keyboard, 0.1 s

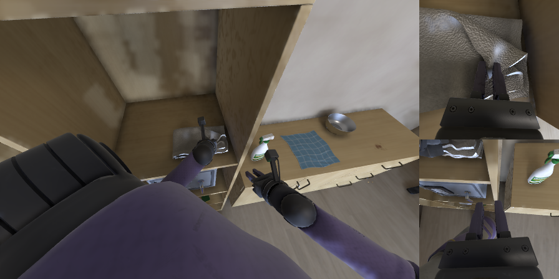R 141 447 173, -26 66 70, 94 0 34, 17. L 2 493 335, 14 66 74, 99 -13 -7, 10. Head 35 55. Camera 1748, 0 82 57, 100 0 0

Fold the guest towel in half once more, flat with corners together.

L> a1 r1 x4
